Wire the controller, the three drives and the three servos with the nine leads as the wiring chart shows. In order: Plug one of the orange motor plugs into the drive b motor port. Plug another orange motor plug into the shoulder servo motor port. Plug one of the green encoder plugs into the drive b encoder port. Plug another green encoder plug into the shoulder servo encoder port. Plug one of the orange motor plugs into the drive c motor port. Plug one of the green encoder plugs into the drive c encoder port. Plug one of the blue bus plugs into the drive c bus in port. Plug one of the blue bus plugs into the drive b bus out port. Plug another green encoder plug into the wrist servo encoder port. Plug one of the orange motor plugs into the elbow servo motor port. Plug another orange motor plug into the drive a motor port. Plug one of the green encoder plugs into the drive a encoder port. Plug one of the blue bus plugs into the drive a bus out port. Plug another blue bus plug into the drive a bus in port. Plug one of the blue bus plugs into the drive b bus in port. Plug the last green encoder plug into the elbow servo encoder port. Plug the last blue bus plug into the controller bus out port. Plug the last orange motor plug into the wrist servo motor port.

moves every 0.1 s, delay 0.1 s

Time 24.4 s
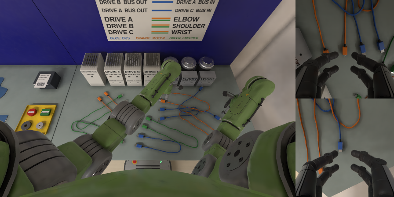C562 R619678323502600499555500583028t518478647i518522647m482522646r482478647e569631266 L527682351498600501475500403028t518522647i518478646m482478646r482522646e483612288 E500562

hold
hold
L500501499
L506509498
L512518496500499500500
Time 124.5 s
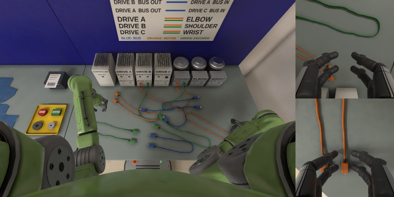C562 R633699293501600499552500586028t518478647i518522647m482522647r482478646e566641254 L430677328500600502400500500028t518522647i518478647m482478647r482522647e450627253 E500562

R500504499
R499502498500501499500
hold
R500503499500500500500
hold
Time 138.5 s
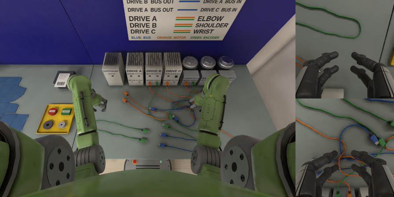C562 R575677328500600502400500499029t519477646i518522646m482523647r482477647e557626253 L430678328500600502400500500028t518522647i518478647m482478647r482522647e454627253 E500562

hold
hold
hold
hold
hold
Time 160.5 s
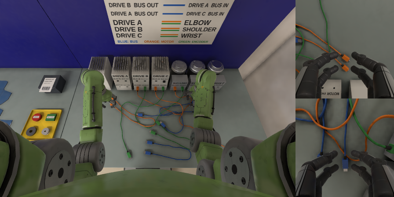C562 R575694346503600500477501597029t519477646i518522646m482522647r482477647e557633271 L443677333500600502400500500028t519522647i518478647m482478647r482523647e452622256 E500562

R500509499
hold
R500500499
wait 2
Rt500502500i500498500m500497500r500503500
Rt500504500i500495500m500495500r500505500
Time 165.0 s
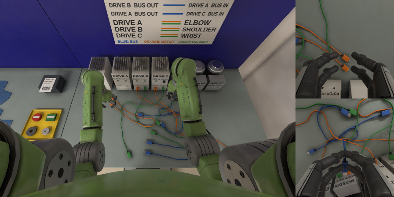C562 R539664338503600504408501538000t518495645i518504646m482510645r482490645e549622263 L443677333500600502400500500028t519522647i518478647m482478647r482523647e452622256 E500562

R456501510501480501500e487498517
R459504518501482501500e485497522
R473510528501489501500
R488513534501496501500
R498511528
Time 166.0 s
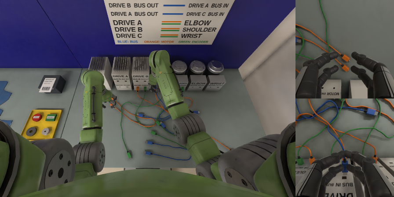C562 R515669355500600505400500500000t518495645i518504646m482510645r482490645e540620280 L443677333500600502400500500028t519522647i518478647m482478647r482523647e452622255 E500562

hold
hold
R501500500
R502500500
hold
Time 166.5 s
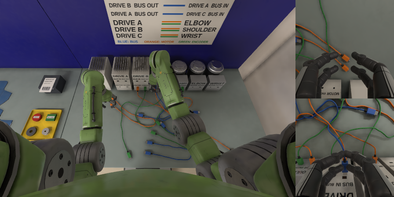C562 R515669356500600505400500500000t518495645i518504646m482510645r482490645e540620280 L443677333500600502400500500028t519522647i518478647m482478647r482523647e452622256 E500562

hold
hold
R501499504497500500500
R501498508495500500500
R501498509496500500500
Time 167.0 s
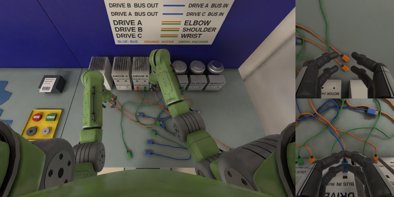C562 R516669357500600502400500500000t518495645i518504646m482510645r482490645e539619282 L443677333500600502400500500028t519522647i518478647m482478647r482523647e452622256 E500562

R500500507
R500502504
R501502502
R501499502
R500499503
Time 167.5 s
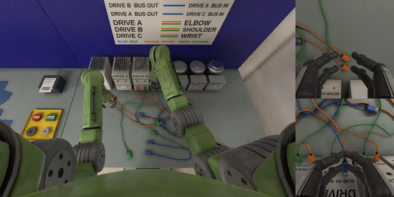C562 R516670360500600500400500500000t518495645i518504646m482510645r482490645e539617287 L443677333500600502400500500028t519522647i518478647m482478647r482523647e452622255 E500562

R500499503
R501499504
R501499505
R501499506
R501499505
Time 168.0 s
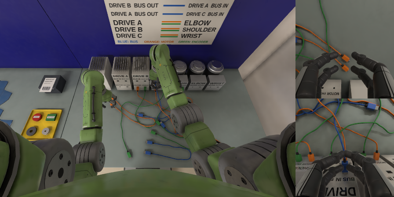C562 R516670362500600499400500500000t518495645i518504646m482510645r482490645e538616290 L443677334500600502400500500028t519522647i518478647m482478647r482523647e452622256 E500562

R501499506
R501499507
R501499508
R501499508
R501499508
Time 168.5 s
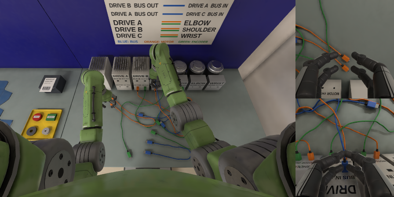C562 R516670364500600499400500500000t518495645i518504646m482510645r482490645e538616292 L443677334500600502400500500028t519522647i518478647m482478647r482523647e452622257 E500562

hold
hold
R501498502
R501498499
R500498498
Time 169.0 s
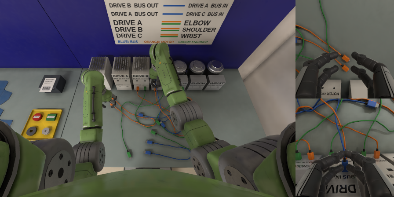C562 R516670364500600499400500500000t518495645i518504646m482510645r482490645e538616292 L443677334500600502400500500028t519522647i518478647m482478647r482523647e452622257 E500562

hold
hold
Rt500528481i500459466
Rt500519488i500470478m500471481r500529482
Rt500499497i500496494m500493495r500507495
Rt500485501i500516500m500510501r500490501
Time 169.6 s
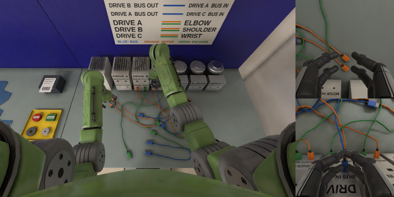C562 R516670363500600499400500500000t518495645i518504646m482510645r482490645e538616290 L443677333500600502400500500028t519522647i518478647m482478647r482523647e452622255 E500562

Rt500484501i500518501m500513501r500487501
Rm500515502r500485502
Rt500494501m500508501r500492501
R501500499m500502501r500498501
R501499499m500499500
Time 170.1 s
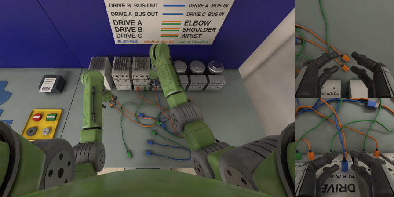C562 R515669364500600500400500500026t518478646i518520646m482523646r482477646e538616290 L443677333500600502400500500028t519522647i518478647m482478647r482523647e452622256 E500562

R501492495
R501483488r500501500
R499478474500497500500
R497477462500492500500
R490486460500485500500
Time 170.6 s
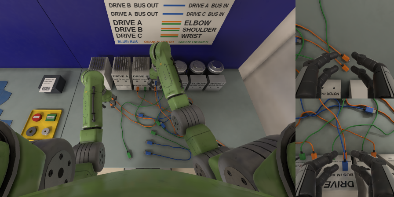C562 R516663358500600500400500498028t518478646i518521646m482522646r482477647e539615285 L443677333500600502400500500028t519522647i518478647m482478647r482523647e452622255 E500562

R484496465500478500500i500501500
R480502471499474499500
R478505476499473499500
R479507479499472500500
R480507479500472501500
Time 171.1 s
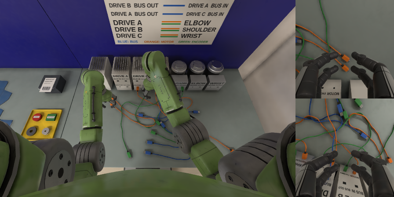C562 R507661341501600501409501459029t518478646i518522646m482522646r482477647e539616273 L443677334500600502400500500028t519522647i518478647m482478647r482523647e452622256 E500562

R480509479500472501500e499500488 Le500501500
R481511480500473501500
R482515482500473501500
R483520484500473501500
R485525486500474501500
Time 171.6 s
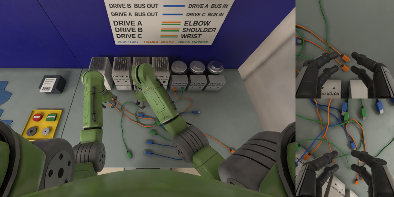C562 R497666332499600501437500422029t518478646i518522646m482522646r482477647e538618266 L443677333500600502400500500028t519522647i518478647m482478647r482523647e452623256 E500562

R488529487500476501500
R491524490501483501500
R495516493501490501500
R498508496
R500502498500499500500
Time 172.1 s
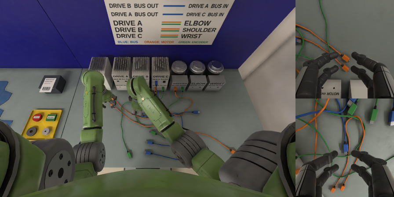C562 R490680325498600501476500403029t518478646i518522646m482522646r482477647e538622263 L443677333500600502400500500028t519522647i518478647m482478647r482523647e452623256 E500562

hold
hold
R508508497
R515518495
R517525494
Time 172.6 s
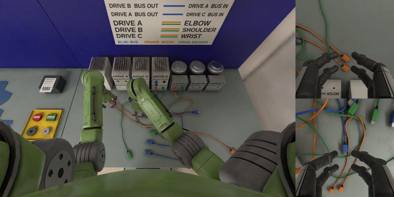C562 R490681325498600501477501403029t518478646i518522646m482522646r482477647e539623263 L443677333500600502400500500028t519522647i518478647m482478647r482523647e452623256 E500562

R516528495
R510526496
R504522498
R501515499
R500509499
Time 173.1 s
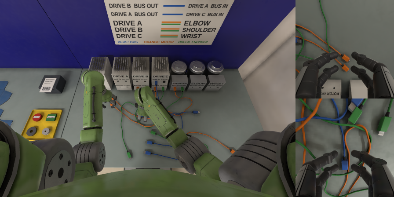C562 R497695323498600501476500403029t518478646i518522646m482522646r482477647e542628259 L443677334500600502400500500028t519522647i518478647m482478647r482523647e452623256 E500562

hold
R501500499
hold
hold
hold
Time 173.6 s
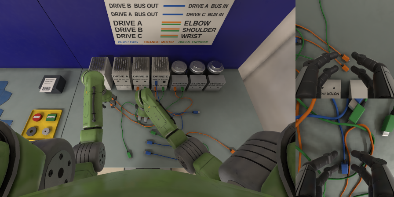C562 R497698323498600501476500403029t518478646i518522646m482522646r482477647e542629259 L443677333500600502400500500028t519522647i518478647m482478647r482523647e452623256 E500562

hold
Rt500504500i500496500m500495500r500505500
hold
Rt500504500i500496500r500505500
Rt500504500i500496500m500495500r500505500
Rt500504500i500496500m500495500r500505500
Rt500504500i500496500r500505500
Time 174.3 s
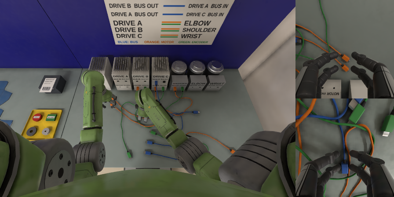C562 R497698323498600501476500403020t518482646i518518646m482517646r482483647e542629259 L443677334500600502400500500028t519522647i518478647m482478647r482523647e452623256 E500562

Rt500504500i500496500m500495500r500502500
Rt500504500i500496500m500500499r500500499
Rt500504500i500496500m500500499r500500499
Rt500504500i500495500
Rt500504500i500495500
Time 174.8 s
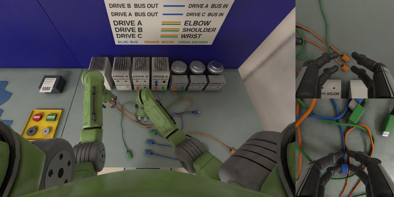C562 R497698323498600501476500403008t518489646i518513646m482515647r482484647e542629259 L443677334500600502400500500028t519522647i518478647m482478647r482523647e452623256 E500562

Rt500504500i500495500m500501500
Rt500504500i500495500
Rt500500499i500499500m500499500r500502500
Rt500507496i500488494m500487495r500513495
Rt500519489i500473483m500470485r500529485
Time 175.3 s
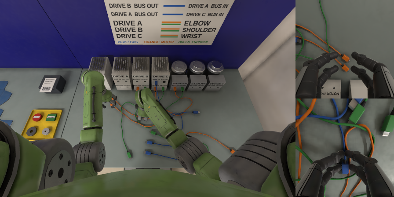C562 R497698323498600501476500403000t518493647i518507647m482517646r482484646e542629259 L443677334500600502400500500028t519522647i518478647m482478647r482523647e452623256 E500562

Rt500528482i500461470m500458473r500541473
Rt500529481i500460469m500457471r500542471
Rt500528481i500460469
Rm500461473
Rm500460472r500538473
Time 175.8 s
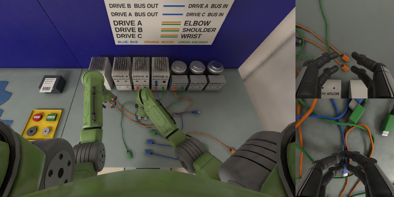C562 R497698323498600501477501403000t518496645i518505645m482511645r482490644e542629259 L443677334500600502400500500028t519522647i518478647m482478647r482523647e452623256 E500562

hold
Rr500538473
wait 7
Rm500459471
hold
hold
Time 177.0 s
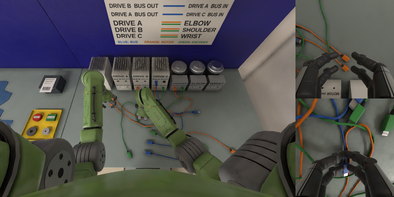C562 R497698323498600501476500403000t518496645i518505645m482512646r482491644e542629260 L443677334500600502400500500028t519522647i518478647m482478647r482523647e452623256 E500562

hold
hold
Rm500459471
hold
hold
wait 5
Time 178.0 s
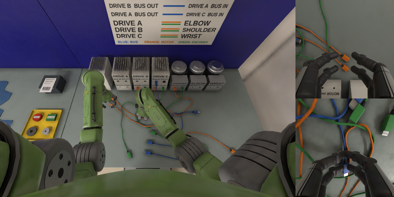C562 R497698323497600501476500403000t518496645i518505645m482512646r482491644e542629260 L443677334500600502400500500028t519522647i518478647m482478647r482523647e452623256 E500562

hold
hold
hold
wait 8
R500500499500500500500
hold
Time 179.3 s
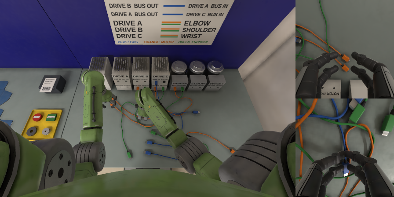C562 R497698323497600501476500403000t518496645i518505645m482513646r482491644e542629260 L443677334500600502400500500028t519522647i518478647m482478647r482523647e452623256 E500562

hold
hold
R500499499
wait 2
Rm500458470
Rt500527482i500461470m500459471r500536474
Rt500516490i500474482m500470482r500525485
Rt500496498i500498496m500492495r500503497
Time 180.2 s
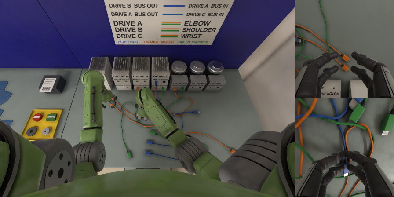C562 R497697323498600501476500403000t518496645i518505645m482513646r482492644e542629259 L443677333500600502400500500028t519522647i518478647m482478647r482523647e452623256 E500562

R501500499t500483501i500516501m500508500r500488502
Rt500483502i500517502m500510501r500485503
Ri500516503m500512501r500484503
Rt500495501m500507501r500492501
Rm500502500r500498500
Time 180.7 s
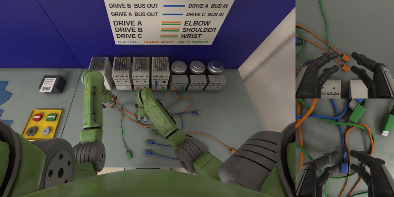C562 R497698323497600501476500403026t518478646i518520646m482522647r482477647e542629259 L443677333500600502400500500028t519522647i518478647m482478647r482523647e452623256 E500562

Rm500499500
Rr500502500
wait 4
R500499499
R500499498
hold
hold
hold
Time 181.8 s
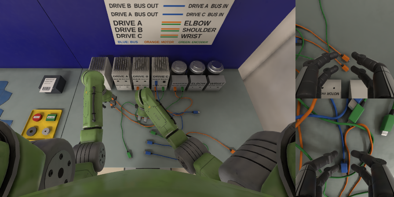C562 R497697323498600501476500403028t518478646i518522646m482522646r482478646e542629259 L443677333500600502400500500028t519522647i518478647m482478647r482523647e452623256 E500562

R501503501
R501506502
hold
hold
hold
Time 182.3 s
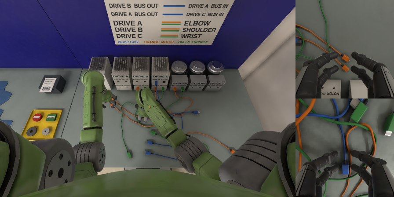C562 R497699324498600501476500403028t518478646i518522646m482522646r482478646e542629260 L443677333500600502400500500028t519522647i518478647m482478647r482523647e452623256 E500562

Rt500504500i500496500m500495500r500505500
R500500499
Rt500504500i500495500
Rt500504500i500495500m500495500r500505500
Rt500504500i500496500m500495500r500505500
Rt500504500i500495500
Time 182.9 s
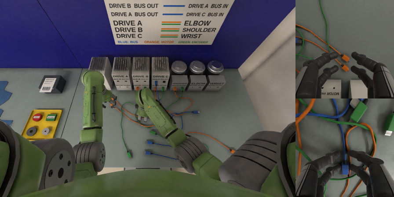C562 R497699324498600501476500403017t518483646i518516646m482516647r482484646e542629260 L443677333500600502400500500028t519522647i518478647m482478647r482523647e452623256 E500562

Rt500504500i500495500m500499500r500501500
R501500499t500504500i500495500m500500499r500499500
Rt500504500i500495500
Rt500504500i500495500
Rt500504500i500495500r500501500
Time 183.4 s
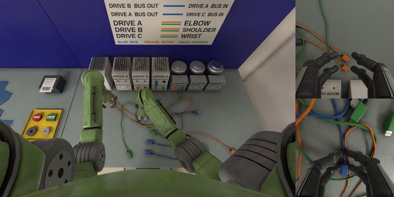C562 R497699324497600501476500403005t518489646i518511647m482516646r482484647e542629260 L443677334500600502400500500028t519522647i518478647m482478647r482523647e452623256 E500562

Rt500504500i500494499m500501500
Rt500505500i500494499
Rt500505500i500493499
Rt500506499
Rt500507499i500498499
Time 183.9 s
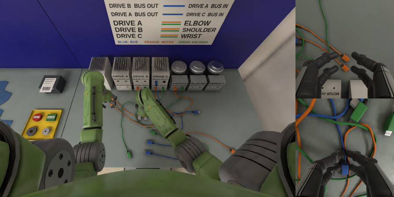C562 R497699324498600501476500403000t518493648i518508648m482517646r482484647e542629260 L443677334500600502400500500028t519522647i518478647m482478647r482523647e452623256 E500562

Rt500514493i500480490m500483494r500519492
Rt500525484i500464476m500467482r500535480
Rt500533476i500453462m500456471r500545469
hold
Rt500529479i500455464
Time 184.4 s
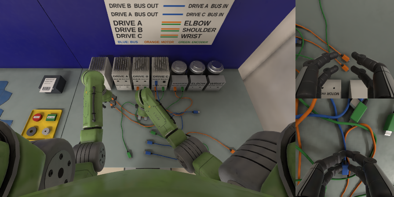C562 R497699324498600501476500403000t518498645i518506647m482514645r482487646e542629260 L443677334500600502400500500028t519522647i518478647m482478647r482523647e452623256 E500562

Rm500459472r500543470
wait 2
R503492500
R505484500500501500500
R506475501500507500500
R506470502500513500500
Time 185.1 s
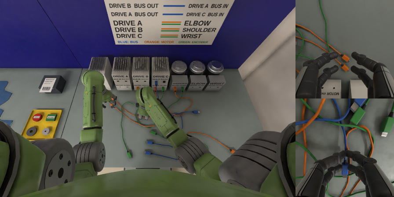C562 R498696324498600501476500403000t518498646i518507647m482513645r482487646e542628259 L443677333500600502400500500028t519522647i518478647m482478647r482523647e452623256 E500562

R505475502500512500500
R504484501500508499500
R502492500
hold
R500499499
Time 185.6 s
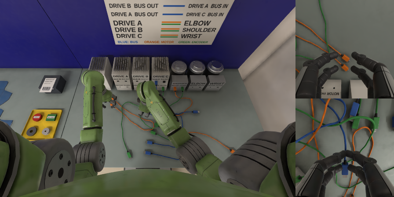C562 R500685325498600502460501408000t518498646i518507647m482513645r482487646e543626259 L443677334500600502400500500028t519522647i518478647m482478647r482523647e452623256 E500562

hold
hold
R500489504500505500500
R500480508500510500500
R500476510500518500500
R499477509500524500500
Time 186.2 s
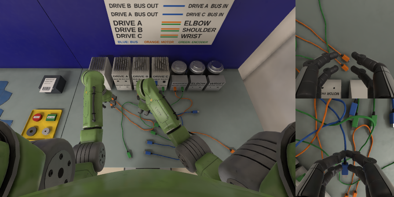C562 R500681327498600502454501411000t518498646i518507647m482513645r482487646e542624261 L443677334500600502400500500028t519522647i518478647m482478647r482523647e452623256 E500562

R499478509500527500500
R499480509499528500500
R499481509499529499500
R499483510500529499500
R498485512500528500500
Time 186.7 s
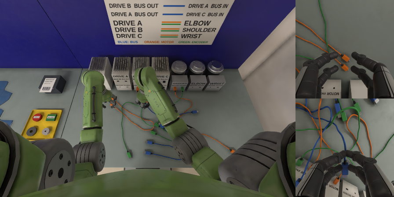C562 R499670332499600501416500445000t518498646i518507647m482513645r482487646e539621266 L443677333500600502400500500028t519522647i518478647m482478647r482523647e452623256 E500562

R498488515500527500500
R498495521500527500500
R497503527500525500500
R498509533500516500500
R500513536500506500500
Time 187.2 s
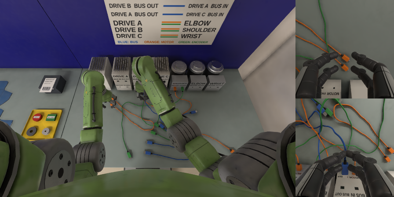C562 R498666343501600501400501494000t518498646i518507647m482513645r482487646e534620277 L443677334500600502400500500028t519522647i518478647m482478647r482523647e452623256 E500562

R501511528
R501506516
R501502506
hold
hold
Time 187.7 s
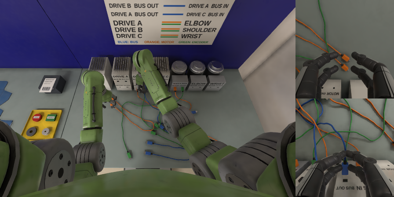C562 R498671355501600500400501499000t518498646i518507647m482513645r482487646e531618286 L443677333500600502400500500028t519522647i518478647m482478647r482523647e452623255 E500562

R500499499501500501500
R500500499
hold
hold
R501499503499500500500
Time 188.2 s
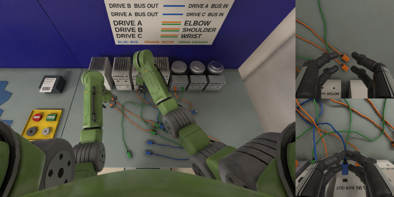C562 R497671355500600501400500499000t518498646i518507647m482513645r482487646e532619286 L443677333500600502400500500028t519522647i518478647m482478647r482523647e452623256 E500562

R501499507498500500500e497491512
R501500509e497492512
R501502507e498496509
R501502505e499499506
R501501504e499499504 L501499499
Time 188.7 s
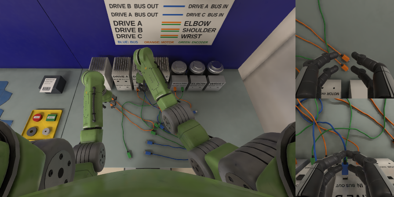C562 R498672359500600499400500499000t518498645i518507647m482513645r482487646e530617290 L443678333500600502400500500028t519522647i518478647m482478647r482523647e452623256 E500562

R501500503e499498504
R500498503
R500498503
R501499503
R501499504
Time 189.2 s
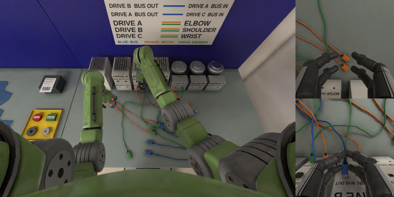C562 R497672361500600499400500499000t518498645i518507647m482513645r482487646e530616292 L443677333500600502400500500028t519522647i518478647m482478647r482523647e452623256 E500562

R501498505
R501499505
R501499506
R501498506
R501498507
